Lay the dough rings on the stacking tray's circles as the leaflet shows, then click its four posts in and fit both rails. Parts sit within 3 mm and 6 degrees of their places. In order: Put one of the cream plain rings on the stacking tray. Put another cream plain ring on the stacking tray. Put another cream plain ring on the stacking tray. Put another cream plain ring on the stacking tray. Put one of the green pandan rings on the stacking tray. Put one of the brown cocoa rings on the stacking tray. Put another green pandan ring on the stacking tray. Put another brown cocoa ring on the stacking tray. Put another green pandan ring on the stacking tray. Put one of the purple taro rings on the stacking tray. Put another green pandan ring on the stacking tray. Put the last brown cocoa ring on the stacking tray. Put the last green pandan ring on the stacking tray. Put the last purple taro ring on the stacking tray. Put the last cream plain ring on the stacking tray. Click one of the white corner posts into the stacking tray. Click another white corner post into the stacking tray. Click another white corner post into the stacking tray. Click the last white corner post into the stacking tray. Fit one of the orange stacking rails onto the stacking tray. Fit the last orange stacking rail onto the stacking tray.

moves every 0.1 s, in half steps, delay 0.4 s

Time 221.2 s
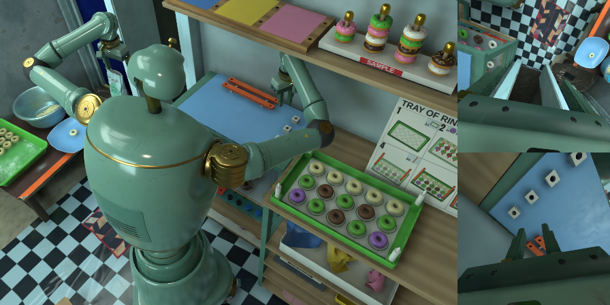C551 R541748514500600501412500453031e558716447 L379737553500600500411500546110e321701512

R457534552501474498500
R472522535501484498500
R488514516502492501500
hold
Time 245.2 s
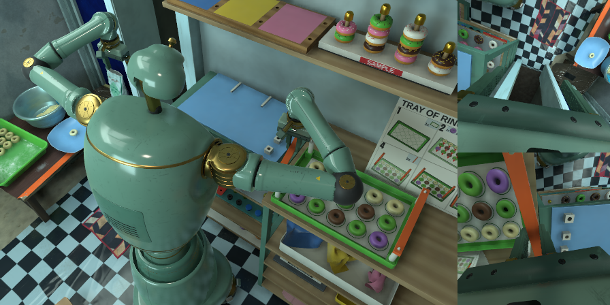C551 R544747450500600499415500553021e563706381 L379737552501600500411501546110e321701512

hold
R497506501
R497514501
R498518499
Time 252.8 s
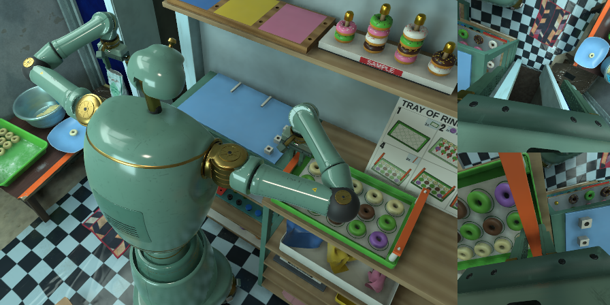C551 R545755444500600499419501559021e561706375 L379737553500600500411500546110e321701512

R498520499
R498518499
hold
hold
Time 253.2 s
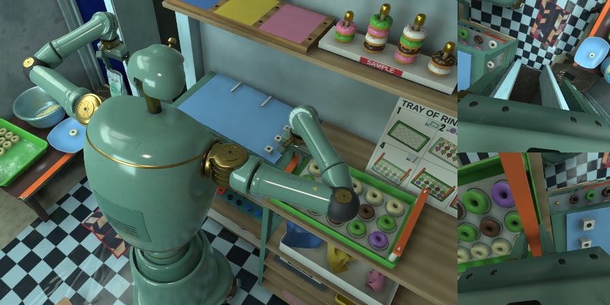C551 R545758445500600499419501559021e561707376 L379737553500600500411500546110e321701512

hold
R500502500
R500500500499500502515
hold
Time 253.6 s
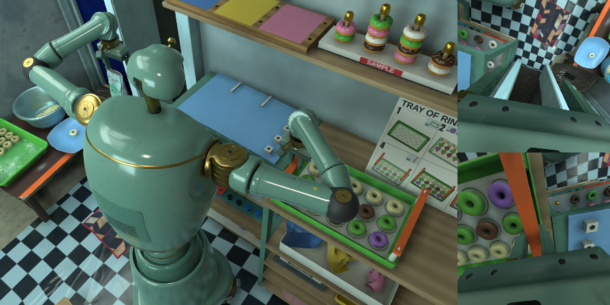C551 R545760445500600499419501559021e561707375 L379737553501600500411500546110e321701512

R498500499
R498498499
R498496499
R500484500
R499468497501500498534
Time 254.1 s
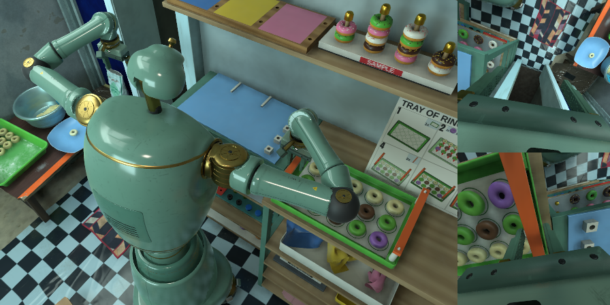C551 R545760445500600499419500559036e561707375 L379737553500600500411500546110e321701512

R500450487
R502438472
R507440448e478498458
R512448428497500501500
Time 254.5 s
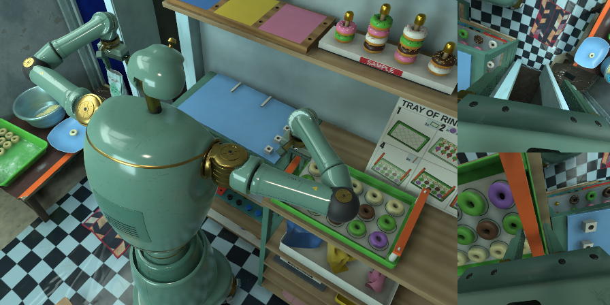C551 R545758445500600499419500559036e561706375 L379737553500600500411500546110e321701512

R513456418
R512462419
R510472438e452484443
R508482460e464478460
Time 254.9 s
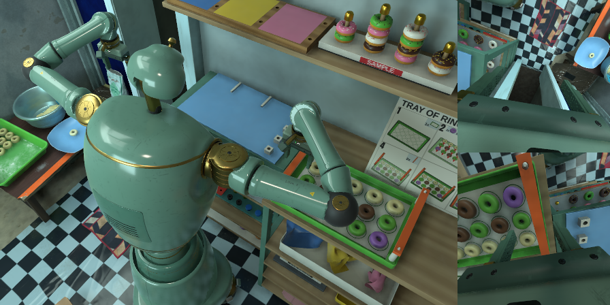C551 R546746437500600499419501559070e556706366 L379737553501600500411501546110e321701512

R504490478
R502496492
hold
hold
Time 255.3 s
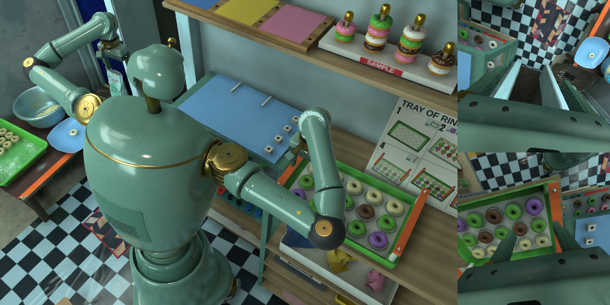C551 R549738422500600499419501559070e546704354 L379737552500600500411500546110e321701512

hold
hold
hold
hold
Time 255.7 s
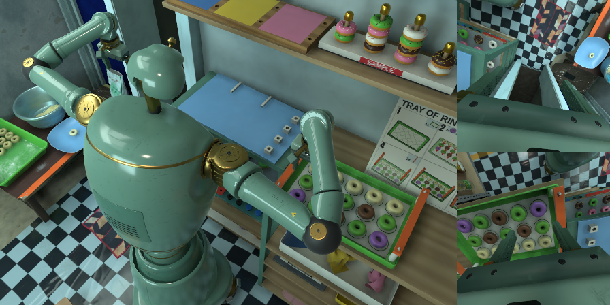C551 R549738420500600498419501559070e545703353 L379737553500600500411500546110e321701512

hold
hold
hold
hold
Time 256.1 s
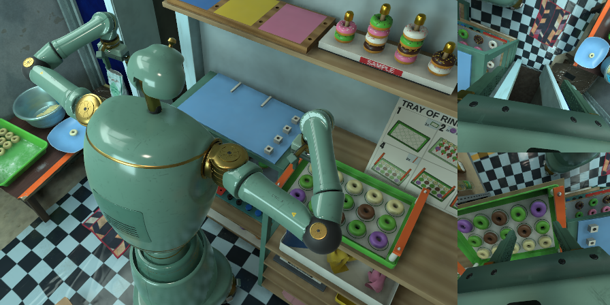C551 R549738420500600498419501559070e545703353 L379737553500600500411500546110e321701512

hold
hold
hold
hold
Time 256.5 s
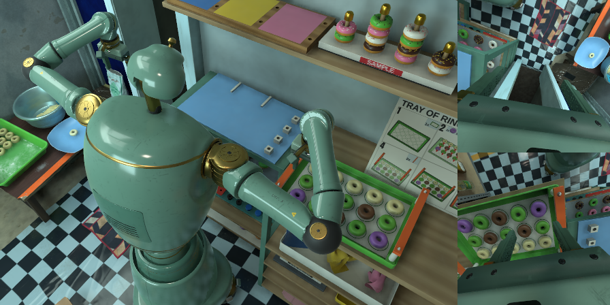C551 R549738420500600498419501559070e545703353 L379737553500600500411500546110e321701512

done
